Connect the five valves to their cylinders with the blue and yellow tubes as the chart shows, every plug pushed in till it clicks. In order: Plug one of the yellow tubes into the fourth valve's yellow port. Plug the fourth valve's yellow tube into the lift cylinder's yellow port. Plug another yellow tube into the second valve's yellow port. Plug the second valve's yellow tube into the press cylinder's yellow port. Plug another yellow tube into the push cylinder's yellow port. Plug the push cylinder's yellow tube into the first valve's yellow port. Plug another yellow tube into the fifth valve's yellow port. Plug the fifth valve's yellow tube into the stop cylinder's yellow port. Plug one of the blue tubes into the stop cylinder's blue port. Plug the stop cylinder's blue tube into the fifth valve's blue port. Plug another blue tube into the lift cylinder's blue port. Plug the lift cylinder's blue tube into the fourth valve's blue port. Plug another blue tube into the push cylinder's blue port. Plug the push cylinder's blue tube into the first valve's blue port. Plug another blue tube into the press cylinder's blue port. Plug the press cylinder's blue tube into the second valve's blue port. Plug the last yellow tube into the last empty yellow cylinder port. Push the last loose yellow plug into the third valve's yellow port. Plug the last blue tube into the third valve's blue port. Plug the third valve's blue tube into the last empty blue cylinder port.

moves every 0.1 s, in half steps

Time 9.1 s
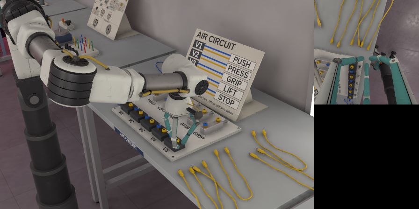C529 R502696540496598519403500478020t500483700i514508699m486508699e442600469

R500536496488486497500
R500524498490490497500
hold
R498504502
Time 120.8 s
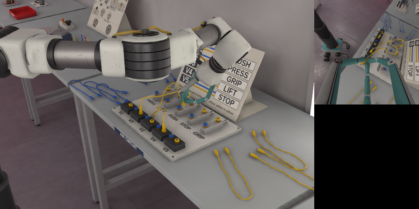C529 R509666565451574546579516559003t500490697i503506697m496505697e483586466

R465402546536502536500
R463406560538506534500t500522491i477483487m524483486
R462414572536510534500t500517494i484487491m517487490
R464426591537514532500
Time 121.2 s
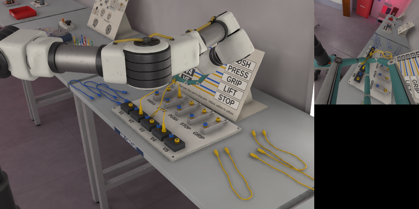C529 R503650577440552561578519560003t500490697i504506697m496506697e484591467

R464440605537518530500
R467458619536524524500
R470474629534528520500
R473490636530532515500t500520493i480485489m521485488e493608529
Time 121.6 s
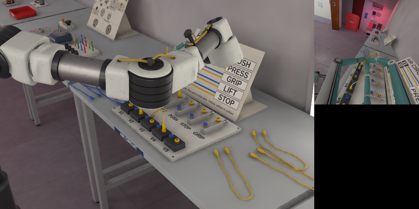C529 R499642597444531577583519553004t500490697i504506697m496506697e484603469

R476504640529534513500t500523491i477483487m524483486e484630536
R480516641525536509500t500526489i474481484m528481483e479626542
R483524639524540505500e479612546
R483532637520542500500t500525490
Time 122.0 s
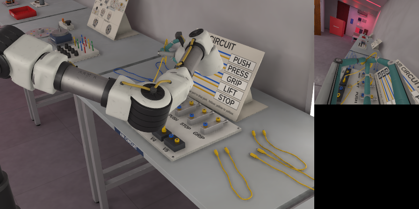C529 R497644621459516590591517539003t500491697i503506697m496506697e481623476

R483540637518544498500
R483548635517546496500
R483550631515548494500e493542564
R485548613511546493500e505512561
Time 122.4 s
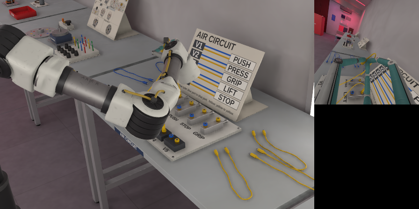C529 R497652644482508598598513517003t500491697i503506697m496506697e479634485

R486540593507540493500e521476561
R487538577505536492500e529454566
R488540575505538491500e529448582
R493548578503544490500e519460599
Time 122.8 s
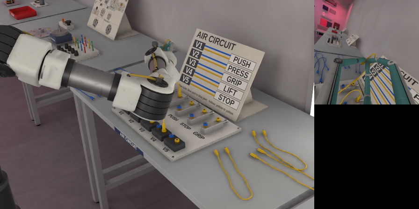C529 R496658658503504600600509497003t500491697i503506697m496506697e483628497

R491556580499546488500e504488611
R491558578495550487500
R490558571493550487500
R489556565493550489500
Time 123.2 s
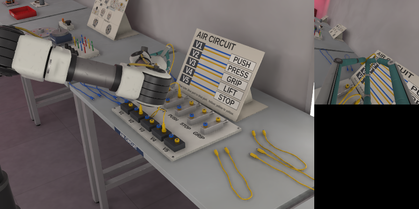C529 R497668671530505595595503470003t500491697i503506697m496506697e482628515

R487556559491550491500
R486554553491550493500
R487552545489552493500
R488550539489552493500
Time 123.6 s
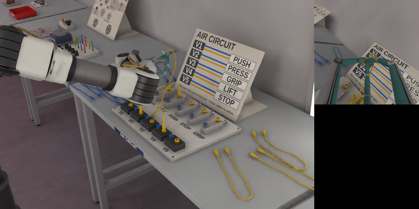C529 R498677679555507583584496445003t500491697i503506697m496506697e474636533

R489548531487550494500
R487546525486550496500
R488544519486548498500
R489544513488544499500e406534588
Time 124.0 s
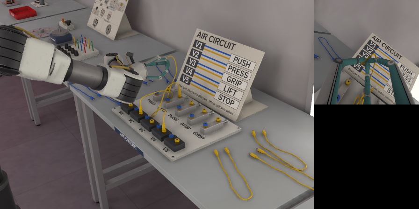C529 R498686682576511565565490425003t500491697i503506697m496506697e461643550

R491554507490532499500e409544562
R492572501494520499500t500524491i475481485m527481484e417548537
R496578496t500516494i484486491m518486490
R496572496
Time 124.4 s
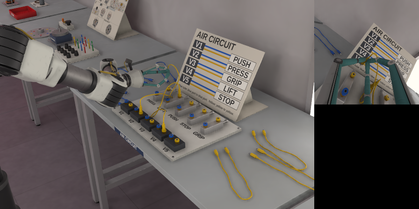C529 R498697682583513555556487418003t500490697i503506697m496506697e447650558

R498554498
R496540498
R496524498
hold
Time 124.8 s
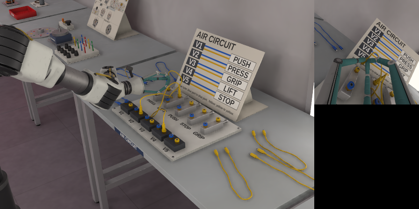C529 R498704682583513555556487418003t500490697i503506697m496506697e442653560

hold
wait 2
R496498500498498500500
R494502497
R492504495494498499500
